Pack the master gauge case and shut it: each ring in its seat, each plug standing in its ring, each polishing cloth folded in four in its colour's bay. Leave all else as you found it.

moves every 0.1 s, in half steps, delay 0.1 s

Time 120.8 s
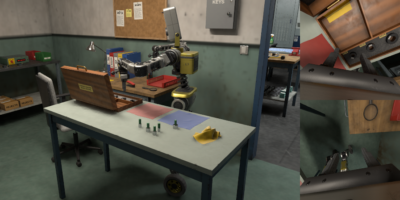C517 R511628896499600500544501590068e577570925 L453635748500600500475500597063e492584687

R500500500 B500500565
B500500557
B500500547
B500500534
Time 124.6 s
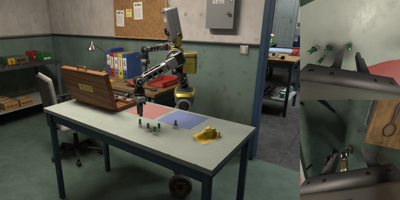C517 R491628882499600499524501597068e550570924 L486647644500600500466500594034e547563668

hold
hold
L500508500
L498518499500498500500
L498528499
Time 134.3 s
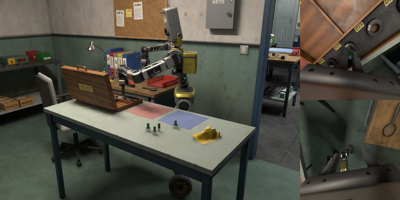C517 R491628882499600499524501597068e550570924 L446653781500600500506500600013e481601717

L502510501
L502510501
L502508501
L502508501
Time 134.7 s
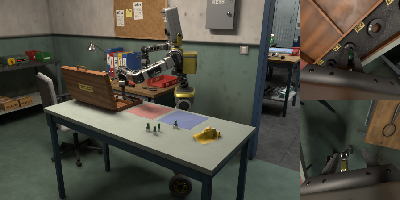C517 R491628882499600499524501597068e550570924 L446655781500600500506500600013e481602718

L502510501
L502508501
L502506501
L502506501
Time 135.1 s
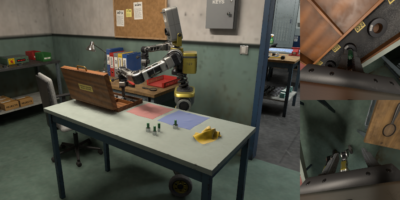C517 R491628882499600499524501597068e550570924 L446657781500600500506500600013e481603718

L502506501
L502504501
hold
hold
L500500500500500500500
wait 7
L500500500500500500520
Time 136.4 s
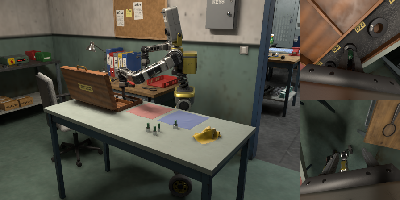C517 R491628882499600499524501597068e550570924 L446657781500600500506500600013e481603718

hold
hold
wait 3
L500496500
L500480500501500498500
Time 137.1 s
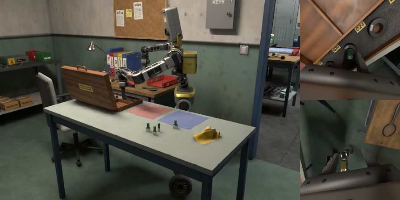C517 R491628882499600499524501597068e550570924 L447657781500600500506500600033e481603718

L501460498
L501440496
L504428490500498500500
L515434468500494500500
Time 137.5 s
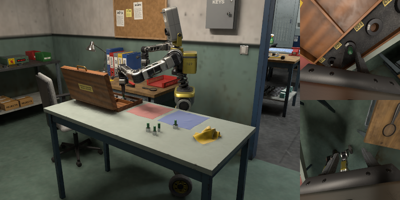C517 R491628882499600499524501597068e550570924 L447647780500600501506499600033e480598716

L526450446500492500500
L536472431500490500500
L545492423498490499500
L545502420500490497500
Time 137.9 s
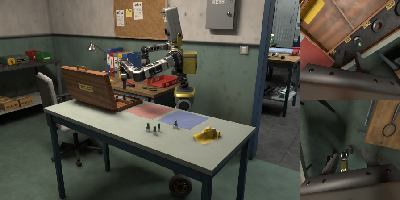C517 R491628882499600499524501597068e550570924 L453637768499600501499499600033e487595702

L544504422500488497500
L545504423500488500500
L547504424500490500500
L546502426498488499500
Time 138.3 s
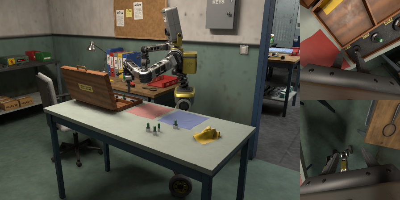C517 R491628882499600499524501597068e550570924 L463638751500600501491499600033e500593686

L544502424498488499500
L546502426501490498500
L547502424501490498500
L547500424498488499500
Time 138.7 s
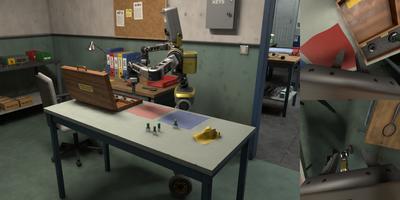C517 R491628882499600499524501597068e550570924 L472639736500600501483499599033e513587676

L545500423498488499500
L541500425500488500500
L538498425500488500500
L534496424498488499500e580448493
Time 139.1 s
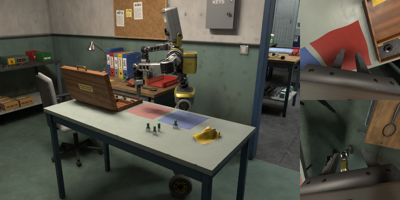C517 R491628882499600499524501597068e550570924 L483639717500600501473499596033e537570668

L531496421498488499500
L528498416500488500500
L532502411501486498500
L530504413500486500500
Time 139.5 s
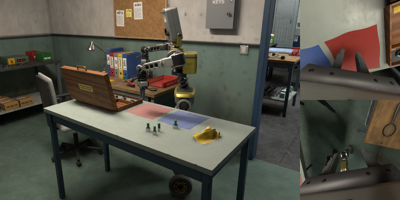C517 R491628882499600499524501597068e550570924 L490638699500600501464500593033e553560669

L531504415500486500500
L528502416498486499500e542484512
L526500414498486499500e535490509
L525500416500486500500e529490509
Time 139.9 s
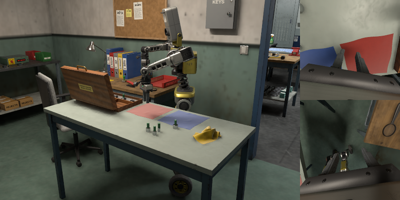C517 R491628882499600499524501597068e550570924 L497639681501600501455500589033e563555672

L528500416500486500500e525490508
L529500417498486499500e522496508
L529500417497486500500
L531502418500486500500
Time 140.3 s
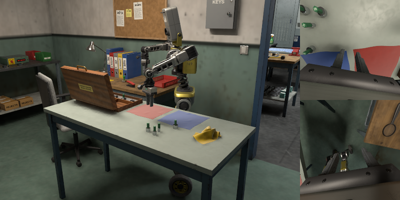C517 R491628882499600499524501597068e550571924 L503639662501600501445500584033e568554674

L531502418500488500500
L529502414498488499500
L526500412498486499500
L526498414500486500500
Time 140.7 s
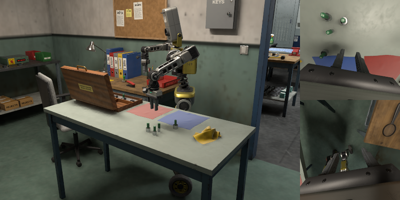C517 R491628882499600499524501597068e550571924 L510639643501600501437500578033e568556673

L525502422500486500500
L521518439497490500500
L515534458497494500500
L507538477
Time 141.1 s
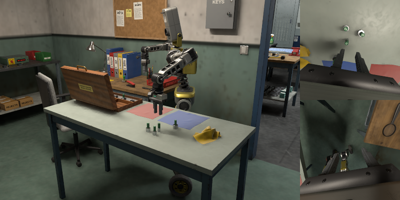C517 R491628882499600499524501597068e550571924 L515642628501600501431500572033e565560671

L498534493500498500500
L497520500
hold
hold
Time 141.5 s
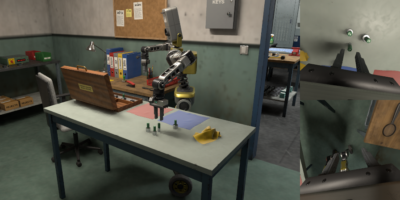C517 R491628882499600499524501597068e550571924 L515647626500600501430500571033e563562670

hold
L501508498500506500500
L501516498500512500500
L501528498499514502500
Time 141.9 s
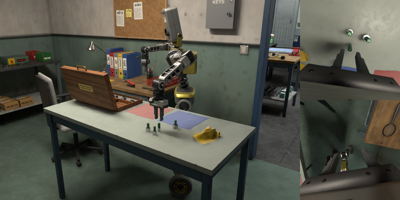C517 R491628882499600499524501597068e550571924 L515648626501600501431500572033e562562670

L501534498499514502500
L500536500500510500500
L500536500
L503528500
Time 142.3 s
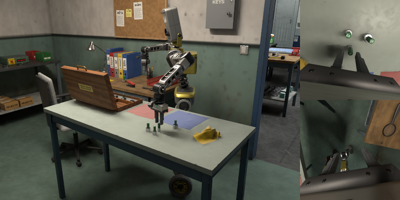C517 R491628882499600499524501597068e550571924 L515656626500600500438500579033e560565669

L502516501
L500506500
hold
hold
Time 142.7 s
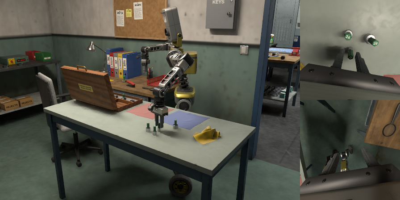C517 R491628882499600499524501597068e550571924 L516659626500600500438500579033e559566669

L500500500499500502487
hold
hold
hold
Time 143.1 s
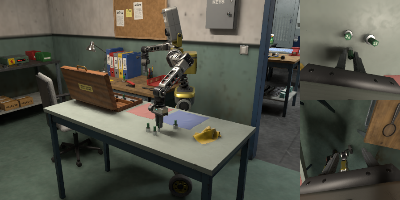C517 R491628882499600499524501597068e550571924 L516659626500600500438500579020e559566669

L500500500500500500494
hold
L500500500500500500486
hold
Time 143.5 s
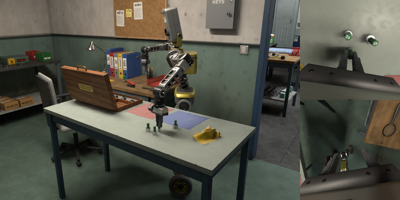C517 R491628882499600499524501597068e550571924 L516659626499600500438500579013e560566669

hold
hold
L501480498
L503458497
L501438498
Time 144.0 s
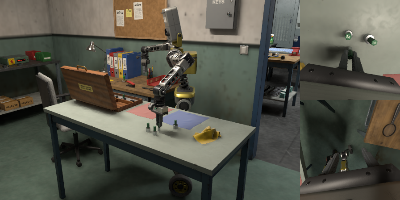C517 R491628882499600499524501597068e550571924 L516655626500600500438500579013e561564669

L497428503
L494424516501504498500
L491430532501506498500
L481452555500506500500
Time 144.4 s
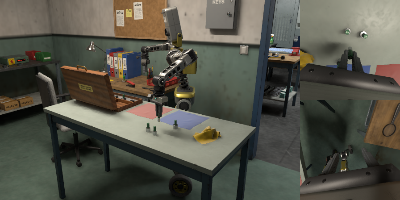C517 R491628882499600500524501597068e550571924 L515641628500600500440500580013e565559671

L473476574500510500500e521482510
L471492583500512500500
L472498584502512501500
L472498587503512500500
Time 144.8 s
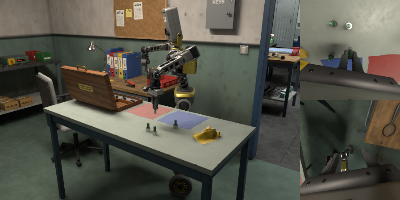C517 R491628882499600500524501597068e550570924 L509636646500600499447500585013e570554674

L470496590501512498500
L470496590500510500500
L470498587502510501500
L469498585503512500500
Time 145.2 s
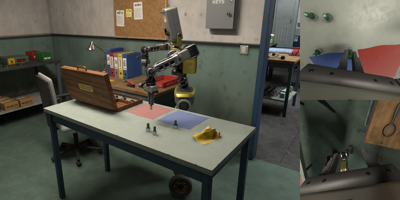C517 R491628882499600500524501597068e550570924 L502635666500600499454500589013e568552674

L469500582501512498500e477512490
L470500580500512500500e472516486
L470500580500512500500e466518487
L469498582502512501500e459518486
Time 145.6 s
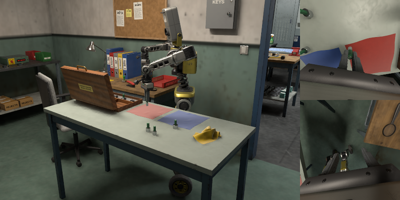C517 R491628882499600500524501597068e550570924 L495635684500600499462501593013e562555672

L471496583500512500500e454526486
L471492583500512500500
L472494584501512498500
L471496583503510500500
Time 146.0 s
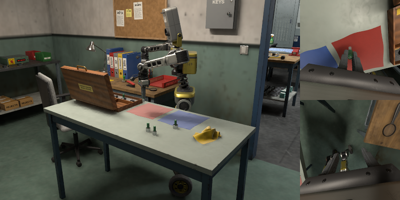C517 R491628882499600499524501597068e550571924 L489633702501600500471501596013e550561669

L470498580502510501500
L471500583500512500500
L471500586500512500500
L471502586500512500500
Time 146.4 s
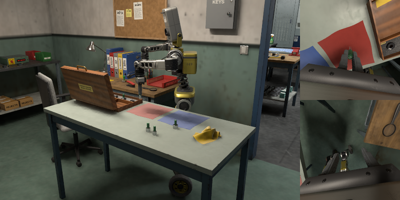C517 R491628882499600500524501597068e550571924 L482633721501600500479500598013e532575669

L471502583502512501500e407562531
L471504583502512501500e409554541
L472502584500512500500
L474500586500512500500
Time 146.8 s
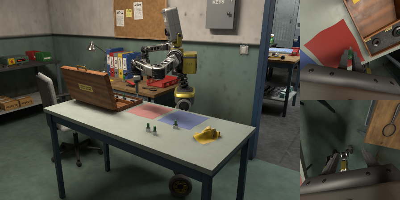C517 R491628882499600500524501597068e550570924 L476634739500600500488500599013e511588677

L474498586500512500500
L474498586500512500500
L472500581502510501500e433514569
L475508571502510501500e447500555
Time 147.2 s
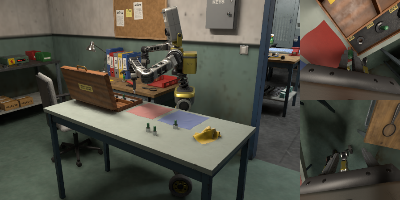C517 R491628882499600500524501597068e550570924 L470634758501600500497500600013e494595692

L479518555502508501500e464502545
L488528532
L496532510
L501520498
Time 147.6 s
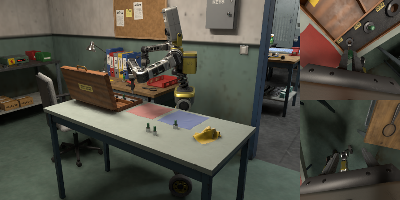C517 R491628882499600499524501597068e550570924 L467639766500600500501500600013e490596698

L501506498500500500500
hold
hold
L494520498
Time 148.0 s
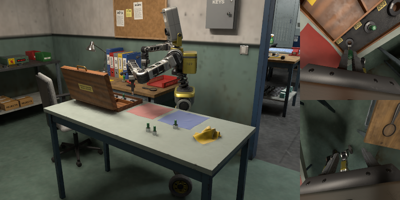C517 R491628882499600499524501597068e550570924 L467640766500600500501500600013e490597698

L490540496
L493550496
L497546497
L498528499
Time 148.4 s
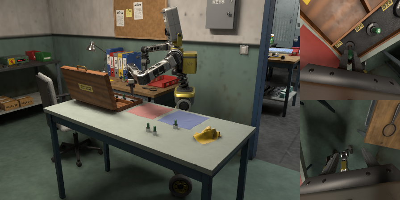C517 R491628882499600499524501597068e550570924 L466650765500600500501500600013e491600698

hold
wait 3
L503500500
L503502500
L503506500
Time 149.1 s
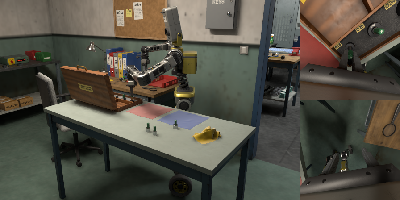C517 R491628882499600499524501597068e550570924 L466651765500600500501500600013e492601698

L500508500
L500506500
L500506500
L500506500
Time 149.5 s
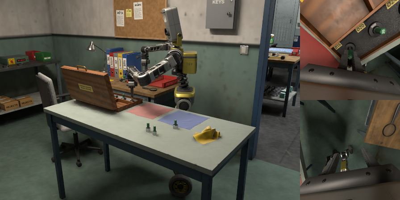C517 R491628882499600499524501597068e550570924 L466652765500600500501500600013e492601698

L500508500
L500510500
L500510500
L500508500
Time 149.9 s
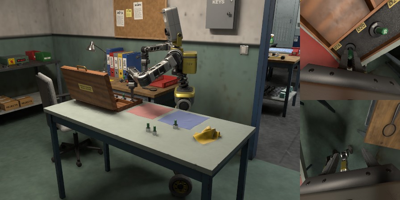C517 R491628882499600499524501597068e550570924 L466654765500600500501500600013e492602698

L500510500
L500510500
L500510500
L500510500
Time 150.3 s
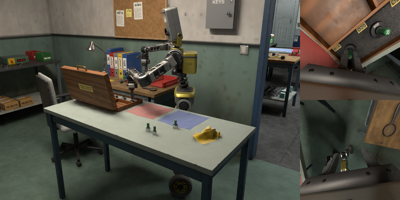C517 R491628882499600499524501597068e550570924 L466657765500600500501500600013e493603698

hold
L500506500
hold
hold
L500500500
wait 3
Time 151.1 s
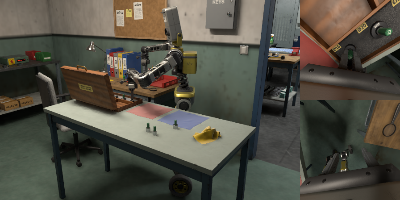C517 R491628882499600499524501597068e550570924 L466657765500600500501500600013e493603698

hold
L500500500500500500520
hold
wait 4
L500490500
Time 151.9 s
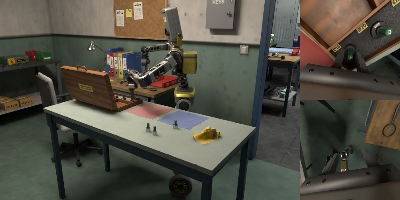C517 R491628882499600499524501597068e550570924 L466657765500600500501500600033e493603698

L500470500
L501448498
L503436497
L507434482
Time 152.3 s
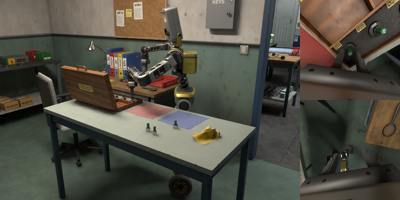C517 R491628882499600499524501597068e550570924 L466649765500600500501500600033e492600697

L512442458500498500500
L518460439500496500500
L521482426500496500500
L521496420498496499500
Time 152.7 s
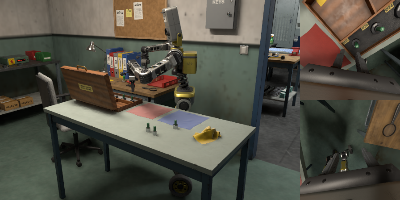C517 R491628882499600499524501597068e550570924 L469638755499600500499500600033e499593687

L520500419498496499500
L522500419501496498500
L524500417500496500500
L527500417500496500500
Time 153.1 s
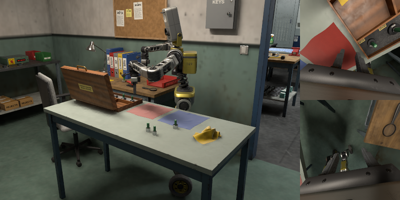C517 R491628882499600499524501597068e550570924 L474638737500600501496499600033e516585675

L527500417500496500500
L524500417498496499500
L520500419498496499500
L520500419500496500500
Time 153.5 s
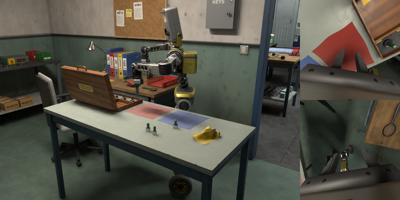C517 R491628882499600499524501597068e550570924 L480638719500600500493500600033e533573668

L522500416500494500500
L526500414e569456499
L526498414500496500500
L525498413500496500500
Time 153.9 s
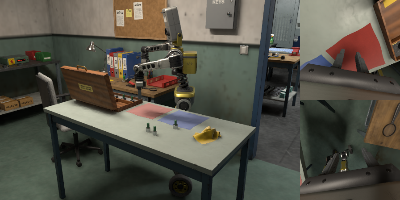C517 R491628882499600499524501597068e550570924 L485638700500600500490500599033e549563668

L523502412498496499500
L521502415500496500500
L522502416500496500500
L524500417498494499500
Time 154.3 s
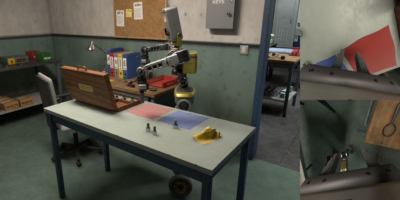C517 R491628882499600499524501597068e550570924 L490638681500600501486499599033e557557670

L521498418e523496507
L519498416500496500500e520502504
L522498416500496500500
L523500415499496502500
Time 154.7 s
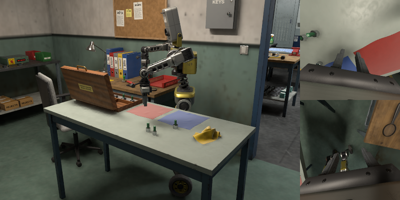C517 R491628882499600499524501597068e550570924 L495638662500600501483499599033e562556671

L525502416499496502500
L527502417498494499500
L527502417
L524500417500496500500
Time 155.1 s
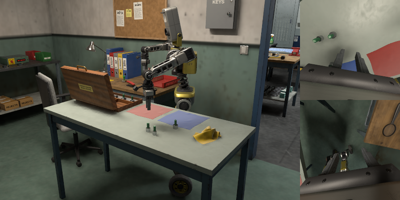C517 R491628882499600499524501597068e550571924 L501638644500600500479500598033e562558671

L522500419500496500500
L524500417500496500500
L526502414498496499500
L523510425497496500500
